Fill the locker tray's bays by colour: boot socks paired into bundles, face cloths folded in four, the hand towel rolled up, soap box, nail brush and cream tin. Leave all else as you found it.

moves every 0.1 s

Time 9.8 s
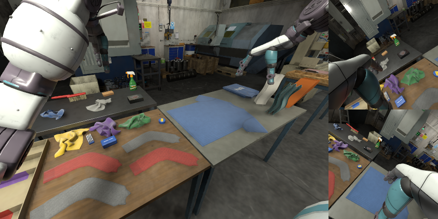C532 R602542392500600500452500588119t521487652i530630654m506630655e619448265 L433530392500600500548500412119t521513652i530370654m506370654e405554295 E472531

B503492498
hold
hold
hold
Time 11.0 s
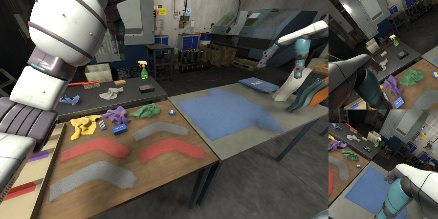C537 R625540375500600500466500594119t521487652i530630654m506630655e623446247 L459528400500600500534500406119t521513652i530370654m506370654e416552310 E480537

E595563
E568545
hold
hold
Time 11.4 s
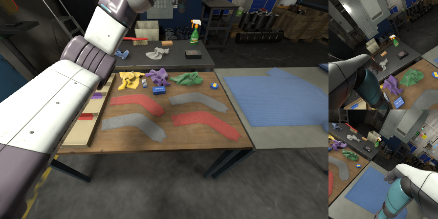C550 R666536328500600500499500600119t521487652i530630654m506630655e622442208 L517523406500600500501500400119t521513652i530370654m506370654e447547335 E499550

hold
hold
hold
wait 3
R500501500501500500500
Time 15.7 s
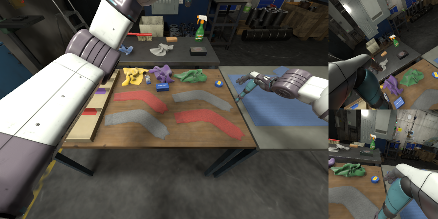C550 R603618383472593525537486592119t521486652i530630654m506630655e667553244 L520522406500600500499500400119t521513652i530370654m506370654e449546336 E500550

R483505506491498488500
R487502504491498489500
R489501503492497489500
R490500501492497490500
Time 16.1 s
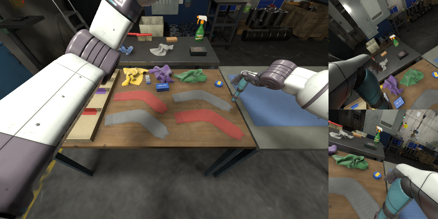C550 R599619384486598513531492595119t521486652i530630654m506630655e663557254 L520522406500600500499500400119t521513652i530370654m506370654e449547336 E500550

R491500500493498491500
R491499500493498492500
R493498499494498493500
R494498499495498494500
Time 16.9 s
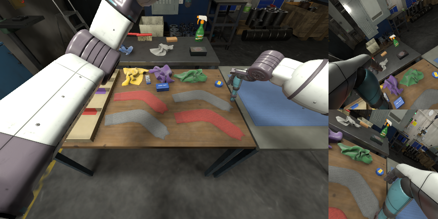C550 R595618383500600500526500596119t521486652i530630654m506630655e659559265 L520522406500600500499500400119t521513652i530370654m506370654e449547336 E500550

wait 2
L501502501
L504507503502501501500e495501499
R500500500 L507514506503501501500e491502499
L510520508505502501500e486503499
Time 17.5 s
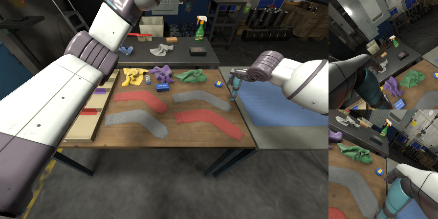C550 R595619383500600500526500596119t521486652i530630654m506630655e659559265 L522527408499600503499503400119t521514652i530370654m506370654e448548336 E500550

L513530509505503502500e484506500
L516537510506505502500e480506499
L517547510505506501500e477508499
L516555508504506501500e474508498
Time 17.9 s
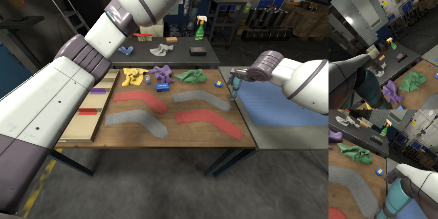C550 R595619383500600500526500596119t521486652i530630654m506630655e659559265 L528543412496599511491510401119t521514652i530370654m506370654e440549335 E500550

L514567506503507500500e472510497
L511573503502507500500e470510496
L507579499500507499500e469509495
L502585494497507499500e469511494
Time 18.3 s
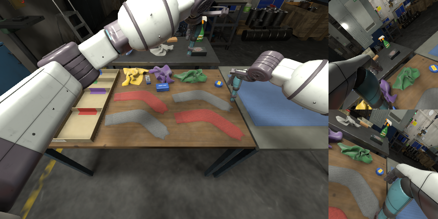C550 R595619383500600500526500596119t521486652i530630654m506630655e659559265 L532573413495599512482511402119t521514652i530370654m506370654e430553334 E500550

L498583491495507498500e470509493
L493580487494506497500e472509493
L490574485494504497500e474509493
L488564484494503497500e477507494
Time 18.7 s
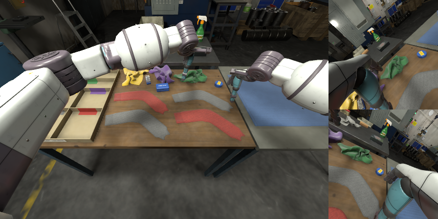C550 R595619383500600500526500596119t521486652i530630654m506630655e659559265 L530604407498600506476505403119t521514652i530370654m506370654e419556332 E500550

L489553485494503498500e482505494
L491539488496502498500e487503496
L494523493497501499500e492501497
L497512496e496502499
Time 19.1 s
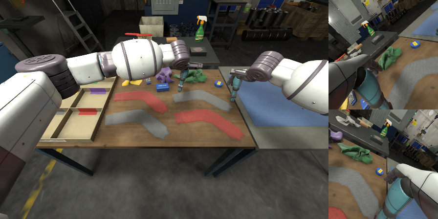C550 R595619383500600500526500596119t521486652i530630654m506630655e659559265 L526619403500600500473500404119t521514652i530370654m506370654e413558330 E500550

L500502499
hold
hold
hold
R499504500t500502501i500498501m500498500 L500504500t500498501i500502501m500502500
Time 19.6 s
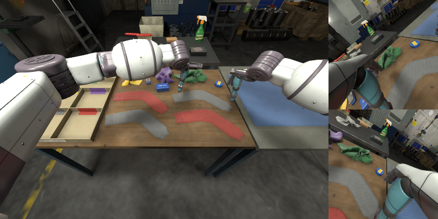C550 R595619383500600500526500596119t521486652i530630654m506630655e659559265 L526619403500600500473500404119t521514652i530370654m506370654e413558330 E500550

R499509501t500503501m500499500 L500509500t500497501m500501500
R499515502t500512503i500492502m500495500 L499515500t500488503i500508502m500505500
R500518504t500505501i500497501m500497500 L499518500t500495501i500503501m500503500
R499520503500500499500t500506500i500495500m500495500 L498521500t500494500i500505500m500505500
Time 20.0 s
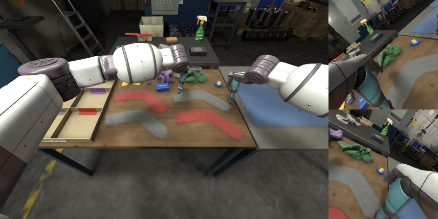C550 R595624384500600500526500596109t522495654i530624655m506626654e658561266 L526624403500600500473500404109t522505654i530376655m506374654e413561329 E500550

R498521502t500505499i500494499m500493500 L499520500500500499500t500495499i500506499m500507500e499509498
R498521502t500508499i500491499m500490500 L499519500t500491499i500509499m500510500e500508498
R499520502t500510499i500491499m500490500 L500519500t500490499i500509499m500510500e501508498
R499520502t500510500i500491500m500490500 L501520499t500490500i500509500m500510500
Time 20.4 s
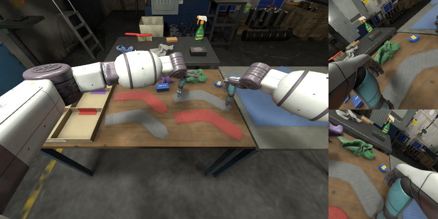C550 R594632385500600500526500596090t522504653i530613654m506616654e657564267 L526632403500600500473500404090t522496653i530387654m506384654e413565329 E500550

R499521502t500511500i500490500m500489500 L501519500t500490500i500510500m500511500
R499519503t500511500i500490500m500489500 L500519500t500489500i500510500m500511500
R499518503t500511500i500489500m500489500 L499520500t500489500i500511500m500511500
R499515503t500510500i500489500m500489500 L499517499t500490500i500511500m500511500
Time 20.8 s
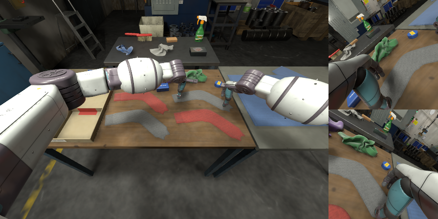C550 R594640386500600500526500596064t522517653i530601654m506602654e655568268 L526640403500600500473500404064t522483653i530399654m506398654e414569328 E500550

R500511502t500509500i500490500m500489500 L500511500t500491500i500510500m500511500
R500505501t500501500i500495500m500495500 L500505501t500499500i500505500m500505500
Rt500501500i500497500m500495500 L500503500t500499500i500503500m500504500
R499500500t500499500m500499500 Lt500501500m500501500
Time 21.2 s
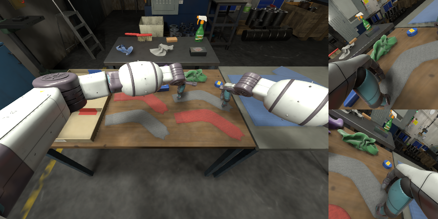C550 R594643386501600500526500596048t522523653i530591655m506592654e655569268 L526643403500600500473500404049t522477653i530409655m506407654e415571327 E500550

Rt500509499i500494499m500497499 Lt500492499i500506499m500503499
Rt500502500i500499500m500499500 Lt500498500i500501500m500501500
Rt500503500i500498500m500498500 Lt500497500i500502500m500502500
Rt500498501i500502501m500500501 Lt500502501i500498501m500500501
hold
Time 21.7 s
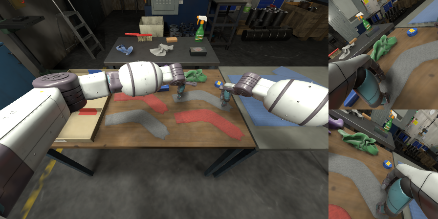C550 R593643386500600500526500596043t522526654i530590655m506590655e655569269 L526643403500600500473500404044t522474654i530410655m506410655e415571327 E500550

Rt500499500
R500501500
R500502500 L500502500
R500503500 L500503500
R500503500 L500504500
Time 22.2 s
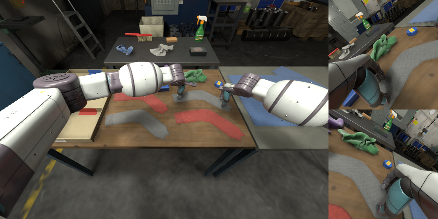C550 R593644386500600500526500596043t522526653i530590655m506590655e655569269 L526644403500600500473500404044t522475654i530410655m506409655e415572327 E500550

R500503500 L500503500
R500503500 L500503500
R500503500 L500503500
R500503500 L500503500
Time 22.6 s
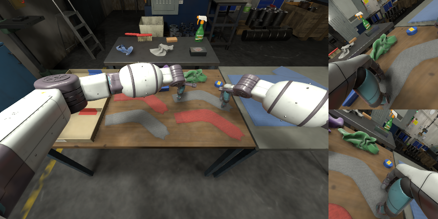C550 R593645386500600500526500596043t522526653i530590655m506590655e654570269 L526645403500600500473500404044t522475654i530410655m506409655e415572327 E500550

R500503500 L500503500
R500503500 L500503500
R501503500
L500501500
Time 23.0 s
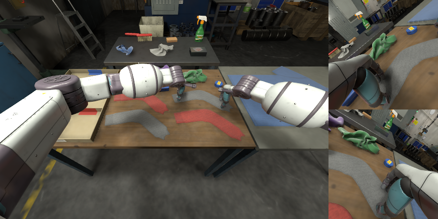C550 R594646386500600500526500596043t522526653i530590655m506590655e654570269 L526646403500600500473500404044t522475654i530410655m506409655e415573327 E500550

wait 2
L500501500
R500502500 L500502500
R500503500 L500503500
R500504500 L500504500
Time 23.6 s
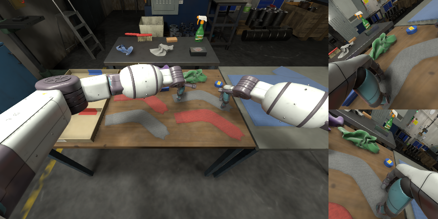C550 R594647386500600500526500596043t522526653i530590655m506590655e654571269 L526647403500600500473500404044t522475654i530410655m506409655e415573327 E500550

R500504500 L500504500
L500505500
R500504500m500500499 Lt500500499
Rt500499500i500501499 Li500499499m500500499
L500504500
